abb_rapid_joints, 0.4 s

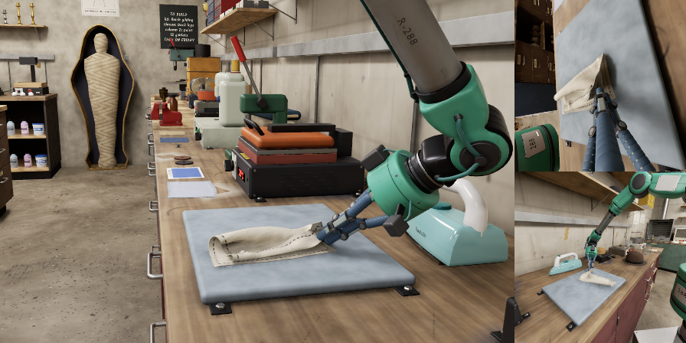R joints 38 34 34 71 41 77 -130, 677 -262 51, 7 76 -65, 94 -27 -21, 4. Torso joints 167. Camera -65 -584 336, 83 52 -21, 54 -84 1
MoveAbsJ [37.9,34.4,34.3,70.9,41.3,77.0,-129.8], vmax, fine, tool0;
g_MoveTo 4.3;
Set_torso [167.4];

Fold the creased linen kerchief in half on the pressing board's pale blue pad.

MoveAbsJ [38.0,34.9,34.0,70.3,40.9,77.5,-129.8], vmax, fine, tool0;
g_MoveTo 15.4;
